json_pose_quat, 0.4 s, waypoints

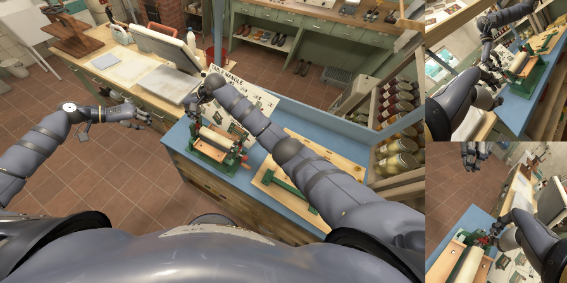R 564 115 224, -2 -3 -100, 48 87 -4, 8, tips 15 34 124, 25 55 126, 6 59 125, -10 43 56, -22 42 51. L 481 302 250, 18 -40 -90, -37 82 -43, 20, tips 15 -30 125, 24 -64 126, 7 -64 126, -10 -40 66, -22 -39 59. Base. Camera 119 5 746, 52 3 -85, 6 -100 0
{"right": {"position": [0.564, 0.115, 0.224], "rotation": [0.008, -0.250, -0.968, 0.017], "gripper": 0.008, "thumb": [0.015, 0.034, 0.124], "index": [0.025, 0.055, 0.126], "middle": [0.006, 0.059, 0.125], "ring": [-0.010, 0.043, 0.056], "little": [-0.022, 0.042, 0.051]}, "left": {"position": [0.481, 0.302, 0.250], "rotation": [0.046, -0.203, 0.954, -0.217], "gripper": 0.020, "thumb": [0.015, -0.030, 0.125], "index": [0.024, -0.064, 0.126], "middle": [0.007, -0.064, 0.126], "ring": [-0.010, -0.040, 0.066], "little": [-0.022, -0.039, 0.059]}, "base": [0.000, 0.000, 0.000]}

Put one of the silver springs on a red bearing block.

{"right": {"position": [0.561, 0.114, 0.204], "rotation": [0.004, -0.250, -0.968, 0.016], "gripper": 0.000, "thumb": [0.017, 0.045, 0.120], "index": [0.022, 0.047, 0.123], "middle": [0.006, 0.054, 0.123], "ring": [-0.010, 0.044, 0.055]}, "left": {"position": [0.481, 0.301, 0.251], "thumb": [0.015, -0.029, 0.125], "middle": [0.007, -0.065, 0.126], "ring": [-0.010, -0.040, 0.065], "little": [-0.021, -0.039, 0.059]}}
